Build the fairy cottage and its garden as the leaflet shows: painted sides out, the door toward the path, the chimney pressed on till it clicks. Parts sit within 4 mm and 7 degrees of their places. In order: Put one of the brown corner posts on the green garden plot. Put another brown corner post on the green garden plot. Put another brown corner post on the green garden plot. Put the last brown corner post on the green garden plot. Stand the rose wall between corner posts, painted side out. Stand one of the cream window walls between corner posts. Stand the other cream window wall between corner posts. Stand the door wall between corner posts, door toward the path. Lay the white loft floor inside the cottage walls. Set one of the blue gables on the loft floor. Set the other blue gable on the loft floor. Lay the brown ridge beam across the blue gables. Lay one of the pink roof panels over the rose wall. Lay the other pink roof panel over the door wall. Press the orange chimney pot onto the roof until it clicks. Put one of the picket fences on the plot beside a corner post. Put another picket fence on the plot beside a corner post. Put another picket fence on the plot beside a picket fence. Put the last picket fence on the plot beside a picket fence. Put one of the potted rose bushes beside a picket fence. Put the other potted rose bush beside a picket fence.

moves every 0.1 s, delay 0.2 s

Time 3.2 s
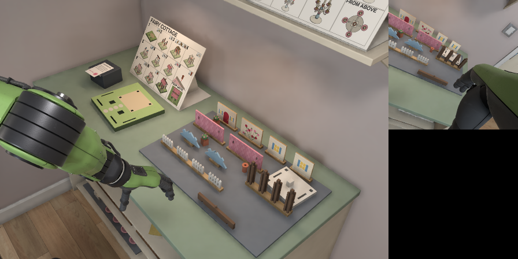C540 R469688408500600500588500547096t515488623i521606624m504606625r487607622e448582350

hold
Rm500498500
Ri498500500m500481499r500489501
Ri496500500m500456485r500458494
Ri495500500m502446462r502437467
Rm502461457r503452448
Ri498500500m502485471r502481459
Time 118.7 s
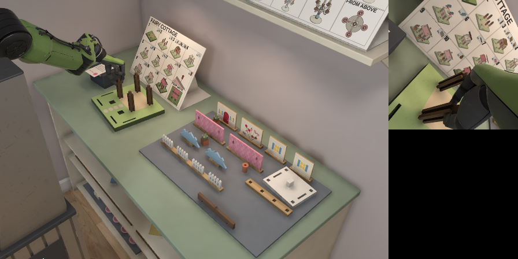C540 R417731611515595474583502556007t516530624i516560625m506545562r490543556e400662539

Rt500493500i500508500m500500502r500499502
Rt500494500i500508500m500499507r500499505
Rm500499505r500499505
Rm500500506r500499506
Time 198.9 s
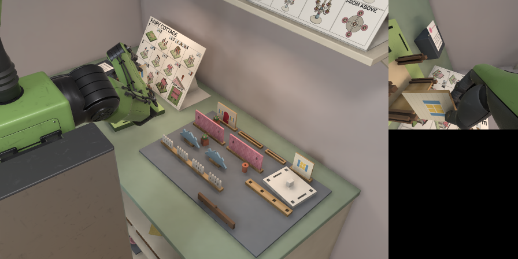C540 R443704593555574540445496583001t515537624i524553626m507553625r490543556e459675488

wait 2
R500501500
R500502500500500501500
R500504500
R500505500
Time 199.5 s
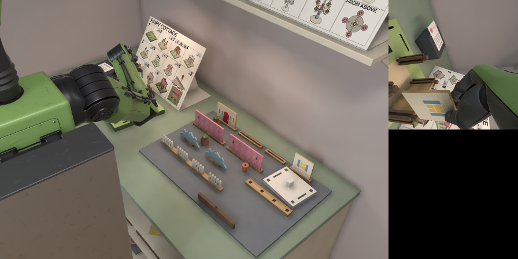C540 R443704593554574540445496583001t515537624i524553626m507553625r490543556e459676488

R500505500
R500504500
R500504500
R500504499
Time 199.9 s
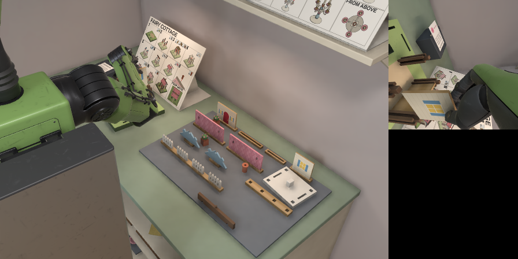C540 R443706594554574540445495583001t515537624i524553626m507553625r490543556e459676487

hold
hold
hold
hold
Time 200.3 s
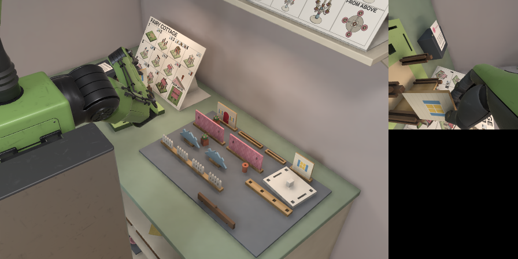C540 R443708593554574540445495583001t515537624i524553626m507553625r490543556e459676487

R499500500501499500500
hold
hold
R500499500
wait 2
R500500500
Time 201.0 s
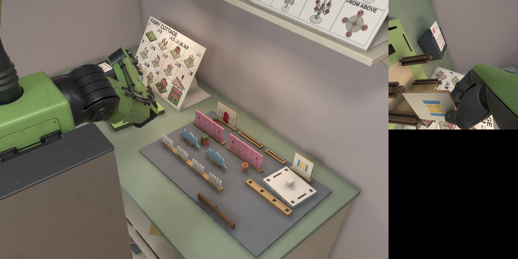C540 R443708593553574541444495583001t515537624i524553626m507553625r490543556e459677487

R500501500
R500502500
R500503500e500504500
R500504500e500505500
R500504500e500505500
R499503500e500504500
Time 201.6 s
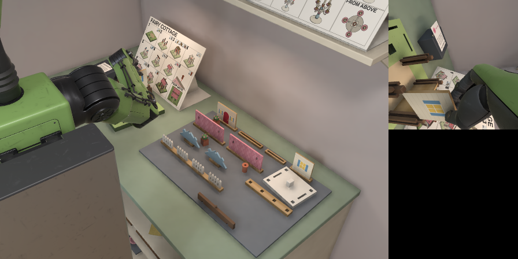C540 R443709593553574541444495583001t515537624i524553626m507553625r490543556e459677487

R500503499e500505500
R500503499e500504500
hold
hold
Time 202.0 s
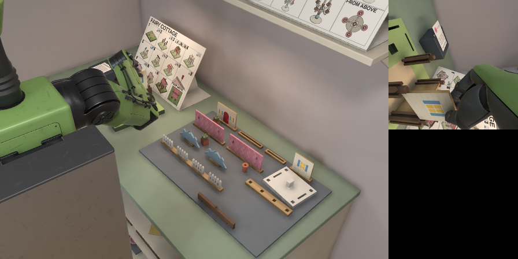C540 R443710593553574541444495583001t515537624i524553626m507553625r490543556e459679487

hold
R499500500
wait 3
R500502500
R500508500e499508501
R500516500e499517501
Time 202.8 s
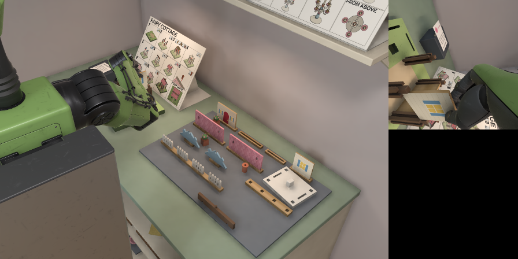C540 R443711593553574541444495583001t515537624i524553626m507553625r490543556e459679487

R500523500e499522500
R500525500t502516494i498493497m498493497e499522500
R499525499e499522500
R499522499500501500500e499522500
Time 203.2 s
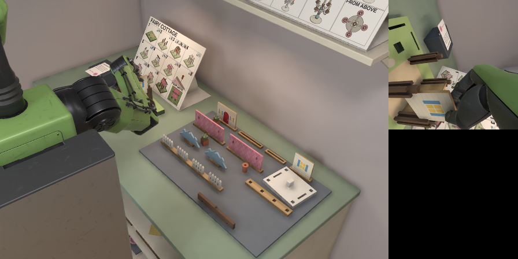C540 R443717594553574541444495583001t515537624i524553626m507553625r490543556e459685487

R500521500e499522501
R500521500e500522501
R500518500e500522501
R500510500e500514501
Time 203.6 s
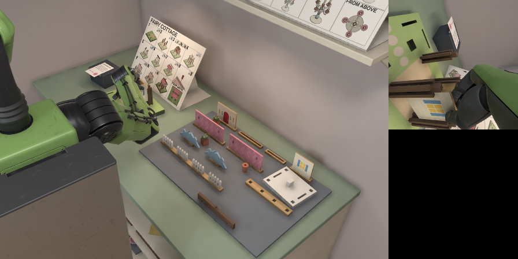C540 R443727593553575540444495583001t514538624i523553626m505554625r490543556e459695487

hold
hold
hold
hold
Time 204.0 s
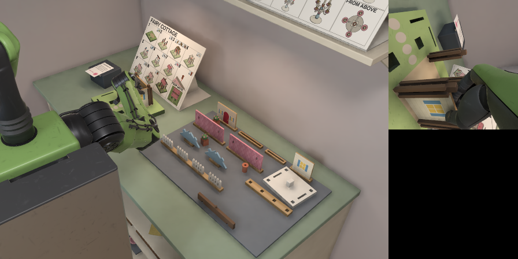C540 R443732594553574540445495583001t514538624i523553626m505554625r490543556e459701487

Rt501511497i499494498m500495498
Rt500503499i500498499m500499499
Rt500499500i500501500m500501500
Rt500498500i500502500m500502500
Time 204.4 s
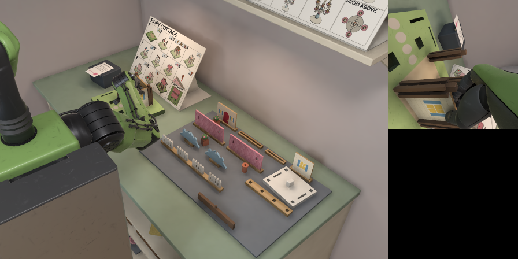C540 R443732594553574540445495583002t514537624i523553626m506554625r490543556e459701487

Rt500497500i500504500m500503500
Rt500496500i500505500m500505500
Rt501494500i500508500m500507500r500498504
Rt501497500r500499505
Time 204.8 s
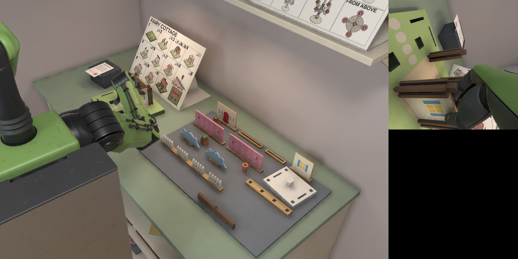C540 R443732594553574540445495583008t514534624i524557625m506557625r490543556e459701487

Rr500499505
Rm501501500r500499505
R499498500r500499505
R499492500r500499504
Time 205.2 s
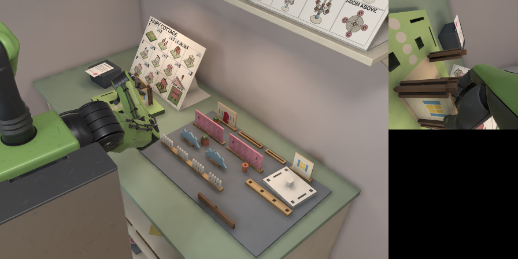C540 R443732594553574540445495583018t515530624i524564626m506563625r490542561e459701487

R500486500t500495500i500505500m500505500
R500480500501501499500
R500477500501501499500
R500474500502501499500i500501500
